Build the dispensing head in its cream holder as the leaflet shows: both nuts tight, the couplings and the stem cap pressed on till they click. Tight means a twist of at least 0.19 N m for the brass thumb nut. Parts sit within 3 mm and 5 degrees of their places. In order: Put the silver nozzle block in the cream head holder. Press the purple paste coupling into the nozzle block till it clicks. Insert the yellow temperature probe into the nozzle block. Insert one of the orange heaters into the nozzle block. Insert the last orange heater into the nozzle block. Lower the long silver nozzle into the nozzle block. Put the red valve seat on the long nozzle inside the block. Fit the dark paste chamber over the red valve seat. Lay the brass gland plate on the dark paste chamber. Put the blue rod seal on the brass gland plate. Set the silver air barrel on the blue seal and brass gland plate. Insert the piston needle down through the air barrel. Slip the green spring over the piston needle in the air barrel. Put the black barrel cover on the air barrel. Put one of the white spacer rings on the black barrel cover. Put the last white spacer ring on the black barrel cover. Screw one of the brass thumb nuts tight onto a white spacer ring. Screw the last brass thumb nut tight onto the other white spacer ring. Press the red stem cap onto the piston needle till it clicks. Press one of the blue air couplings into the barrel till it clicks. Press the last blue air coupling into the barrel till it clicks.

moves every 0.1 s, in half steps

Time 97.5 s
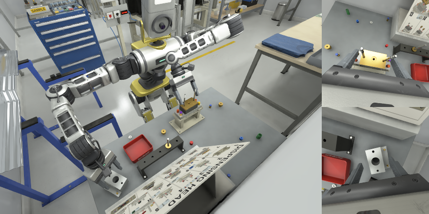C547 R444661305523597488455500411074e389604370 L530634387538574445418500443094e575564431

L529420478
L552444460e539492542
L569486447e543512530
L575520440500500500460
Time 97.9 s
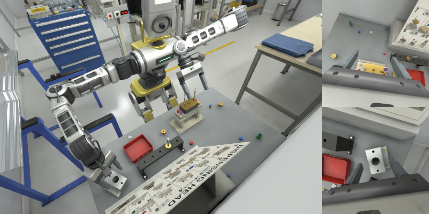C547 R444661305523597488455500411074e389604370 L539619380538575445418500443094e582562439

L577540440500500500460
L577544440500500500460
L576544442499500498479
L576544442
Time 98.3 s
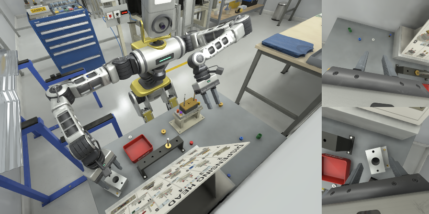C547 R444661305523597488455500411074e389604370 L554627369538575446418500443040e591571441

L577546444498502501500e525536507
L578550448
L577556459
L576564468
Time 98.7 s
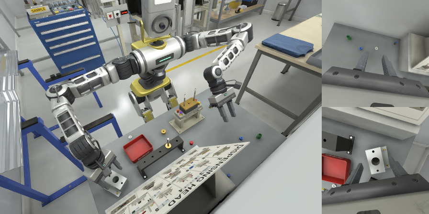C547 R444661305523597488455500411074e389604370 L571637358537575445417500444040e596580442

L574570481
L572576490e521542512
L568582497e518542511
L561582500
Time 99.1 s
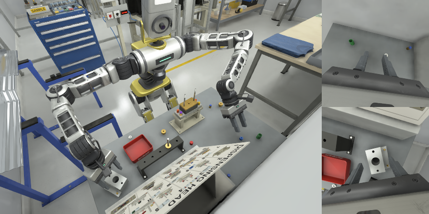C547 R444661305523597488455500411074e389604370 L589654354537575445417500444040e600589444

L544576501
L527566500
L513538500
L502512499
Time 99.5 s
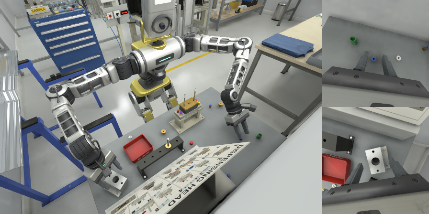C547 R444661305523597488455500411074e389604370 L596668354537575445417500444040e602597445

L500500500
hold
L500502500
L500514500
L500526500
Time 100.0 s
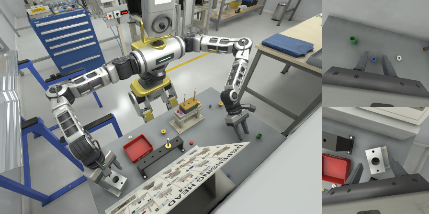C547 R444661305523597488455500411074e389604370 L596669354537574445417500444040e602598445

L500530500
L500526500e495506491
L498516501e495504491
hold
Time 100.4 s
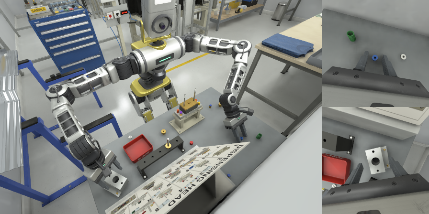C547 R444661305523597488455500411074e389604370 L595674354537574445417500444040e601600443

hold
hold
L500500500500500500460
hold
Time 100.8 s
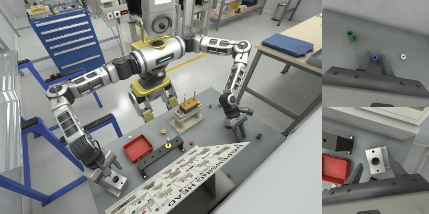C547 R444661305523597488455500411074e389604370 L595674354537574445417500444017e601600443

hold
hold
L500496500
L499474503
L493448504
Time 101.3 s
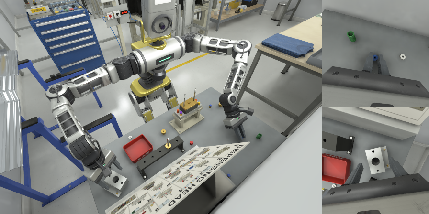C547 R444661305523597488455500411074e389604370 L595674354537574445417500444014e602599444

L478426511
L462416518e500448515
L446418528e494446508
L436426535e492450507
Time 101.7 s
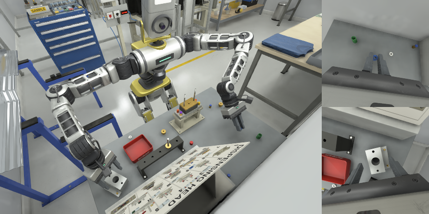C547 R444661305523597489455500411074e389604370 L588655358537574444417500444014e602589447

L430430537
L427432536
L429432535
L430430537
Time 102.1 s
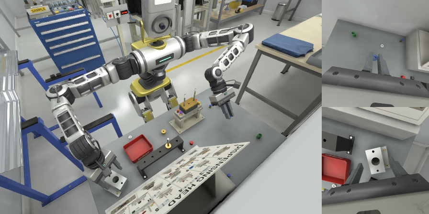C547 R444661305523597489455500411074e389604370 L573640366537574444417500444014e599580447

L428430538e473448494
L427430536e468446491
L429432535e466448492
L429432535
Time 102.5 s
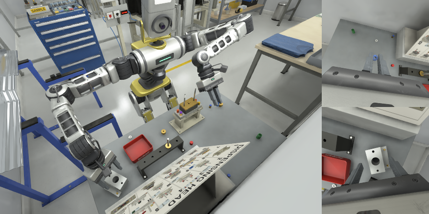C547 R444661305523597489455500411074e389604370 L558625373538574445417500444014e593569446

L429430535
L429430535
L430432537
L430440537
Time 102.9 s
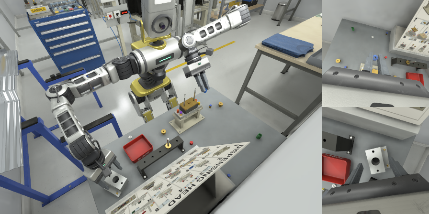C547 R444661305523597489455500411074e389604370 L542611381537574445417500444014e585559445

L431474534
L438516530
L462560518e465498469
L485590507
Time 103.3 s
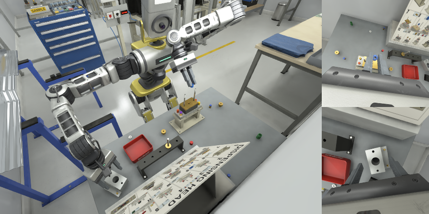C547 R444661305523597488455500411074e389604370 L530612387538574445418500443014e576555440

L498604501
L500600500
L498576501
L498550501
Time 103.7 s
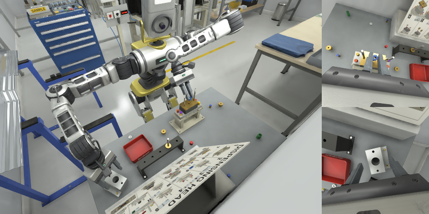C547 R444661305523597488455500411074e389604370 L530631387538574445417500444014e573562431

L501526502
hold
hold
hold
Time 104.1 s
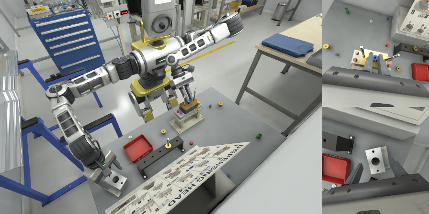C547 R444661305523597488455500411074e389604370 L530636387537574445417500444014e573564430

L499504498
L499508498
L500508500
L500504500
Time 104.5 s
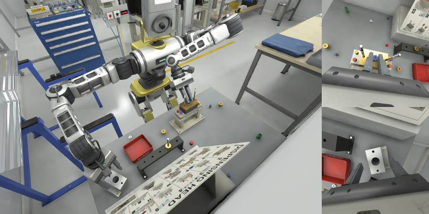C547 R444661305523597488455500411074e389604370 L530637387537574445417500444014e573564429

hold
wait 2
L500502500
L498506501
L498510501
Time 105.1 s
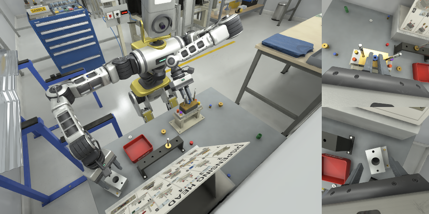C547 R444661305523597488455500411074e389604370 L529638387537574445417500444014e573565429

hold
hold
hold
L502500499500500500512
hold
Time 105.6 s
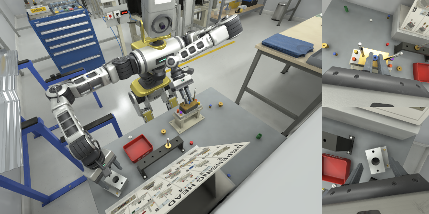C547 R444661305523597488455500411074e389604370 L529638387537574445417500444026e573565428

hold
hold
L500488500
L500466500
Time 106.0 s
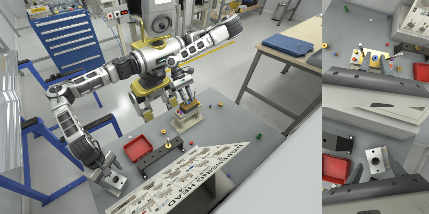C547 R444661305523597489455500411074e389604370 L530637387537574445417500444026e573565429

L500436500e508468533
L502412499e513460546
L521414493e527470550
L551434482
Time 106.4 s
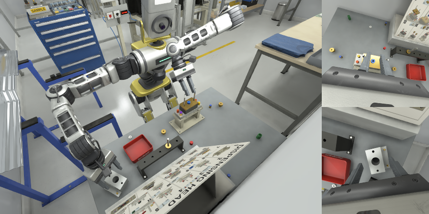C547 R444661305523597488455500411074e389604370 L531621387537574445417500444026e576558437

L573470473
L586510466
L590538465
L590546467
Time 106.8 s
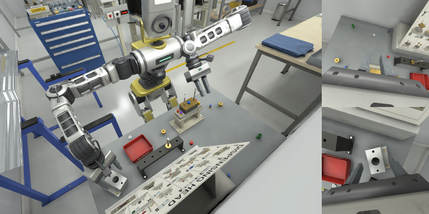C547 R444661305523597488455500411074e389604370 L549621380537575445417500444026e589564446

L588546468
L588546468e541538529
L588546468500500500516
L588546468
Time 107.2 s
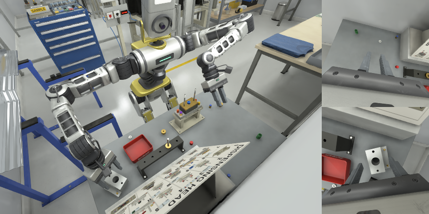C547 R444661305523597488455500411074e389604370 L568631374537575445417500444032e598573452

L590546467
L590546467
L588546468e517532514
L588546468
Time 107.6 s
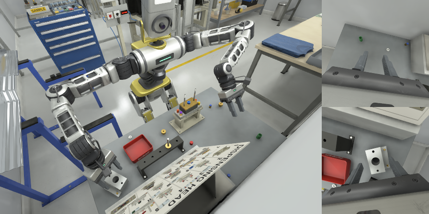C547 R444661305523597488455500411074e389604370 L587641367537575445417500444042e604582456

L588544466
L588546466
L586548466
L583550469e502532487
